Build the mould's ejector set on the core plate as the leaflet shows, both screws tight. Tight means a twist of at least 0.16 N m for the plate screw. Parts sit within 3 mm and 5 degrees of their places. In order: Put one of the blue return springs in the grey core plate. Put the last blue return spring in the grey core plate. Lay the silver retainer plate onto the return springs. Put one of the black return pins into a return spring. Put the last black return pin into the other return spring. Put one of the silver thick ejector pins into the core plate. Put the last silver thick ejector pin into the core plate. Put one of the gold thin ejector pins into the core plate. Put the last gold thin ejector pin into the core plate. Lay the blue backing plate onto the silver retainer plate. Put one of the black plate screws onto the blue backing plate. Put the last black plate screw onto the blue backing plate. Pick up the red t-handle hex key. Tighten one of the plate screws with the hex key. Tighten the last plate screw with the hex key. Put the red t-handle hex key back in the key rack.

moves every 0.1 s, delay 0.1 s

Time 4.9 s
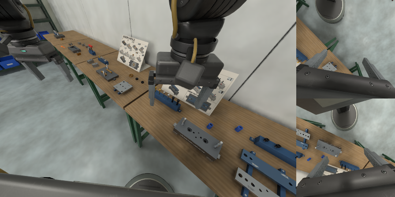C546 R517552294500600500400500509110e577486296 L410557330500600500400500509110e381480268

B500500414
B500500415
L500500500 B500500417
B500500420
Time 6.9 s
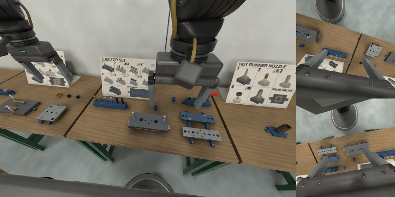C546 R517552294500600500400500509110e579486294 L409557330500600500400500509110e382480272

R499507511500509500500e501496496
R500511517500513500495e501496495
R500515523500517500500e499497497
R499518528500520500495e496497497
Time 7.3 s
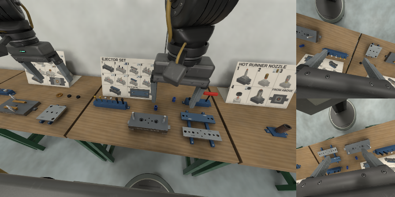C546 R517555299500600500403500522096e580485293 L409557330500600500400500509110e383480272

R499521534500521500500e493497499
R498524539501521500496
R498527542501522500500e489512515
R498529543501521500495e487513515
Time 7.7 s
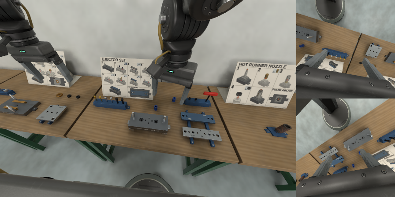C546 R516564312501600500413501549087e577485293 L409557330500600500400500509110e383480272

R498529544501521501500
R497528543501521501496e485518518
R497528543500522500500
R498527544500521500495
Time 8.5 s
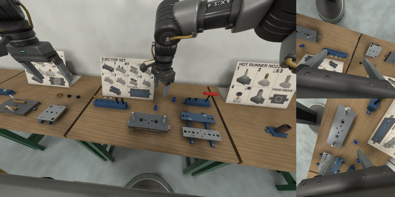C546 R515586346500600499453501588068e564500307 L409557330500600500400500509110e383480271

R499542530501521500500
R499544527501522500495
R499546521500522500500
R499546517500521500495
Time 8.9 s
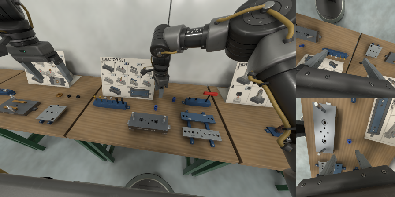C546 R515602357500600500480500598059e559514315 L409557330500600500400500509110e383480271

R499544511500520500500
R500538507501519500496
R500531502501515500500
R500524501501511500495
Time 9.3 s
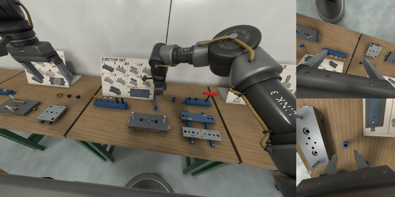C546 R514618361500600499507501600050e556528319 L409557330500600500400500509110e383480271

R500517500
R500511500
hold
hold
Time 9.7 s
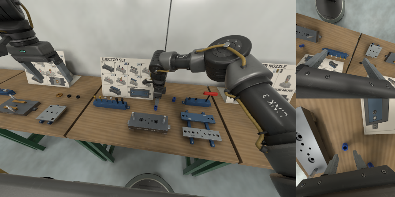C546 R514624362500600500514500599045e556533321 L409557330500600500400500509110e383480271

hold
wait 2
R499503500500501500503
R499507500
R498513500
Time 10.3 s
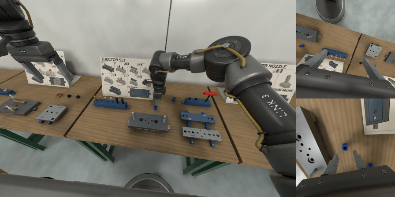C546 R514625362500600500514500599045e556534321 L409557330500600500400500509110e383480272

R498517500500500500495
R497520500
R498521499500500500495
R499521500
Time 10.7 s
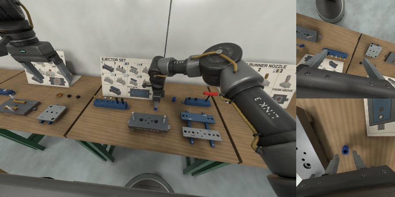C546 R513632362501600500515500599041e555538322 L409557330500600500400500509110e383480271

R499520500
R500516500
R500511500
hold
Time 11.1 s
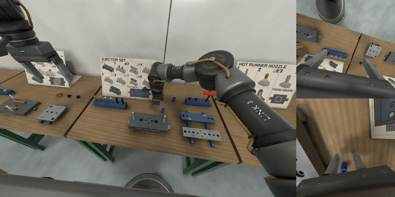C546 R513638362501600500514500599041e553543322 L409557330500600500400500509110e383480271

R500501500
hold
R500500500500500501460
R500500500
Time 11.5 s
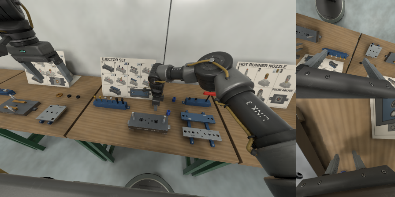C546 R513640362500600500514500599041e553544323 L409557330500600500400500509110e383480272

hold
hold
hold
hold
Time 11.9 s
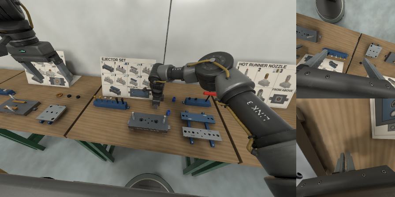C546 R513640362500600500514500599006e554544323 L409557330500600500400500509110e383480271

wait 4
R501498500500500500514
R502494500500500500517
R504488500
R506483499500500500522
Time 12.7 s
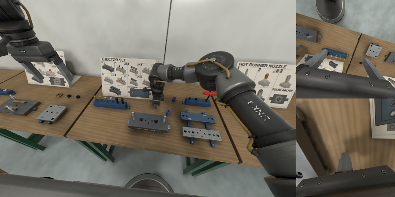C546 R513639362500600500514500599005e554544323 L409557330500600500400500509110e383480271

R510479497
R514479495500500500508
R518482492
R521487489500500500507
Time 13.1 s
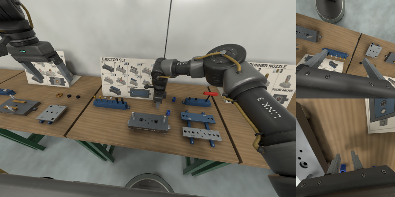C546 R516633361500600500514500599033e559538322 L409557330500600500400500509110e383480271

R523491487
R524495485
R524497485
R523500485
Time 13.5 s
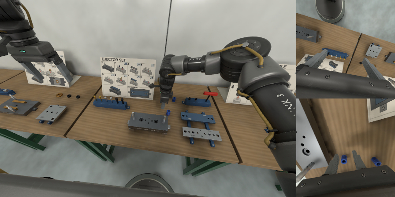C546 R525628356500600500514500599042e570534321 L409557330500600500400500509110e383480272

R520505488
R515510491
R509511495
R503508498
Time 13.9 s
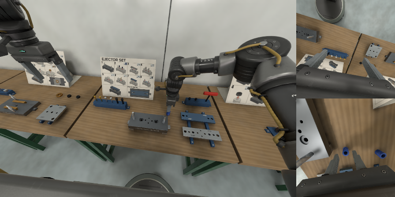C546 R533629351500600500514500599042e579534320 L409557330500600500400500509110e382480272

R500504500
hold
hold
hold
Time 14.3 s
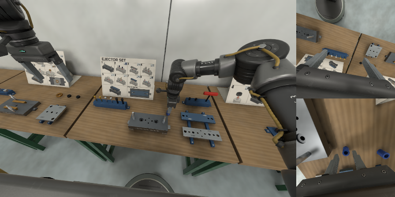C546 R534631351500600500514500599042e580535320 L409557330500600500400500509110e383480272

R501502500500500500503
R501504500500500500497
R501508500
R501510500
R501513500
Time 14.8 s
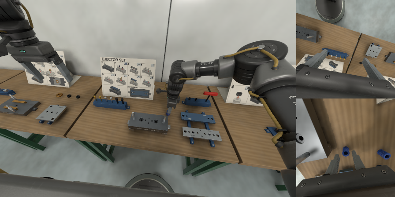C546 R534633351500600500514500599039e580536321 L409557330500600500400500509110e383480272

R501513500500500500497
R500514499500500500496
R500513499
R500511500
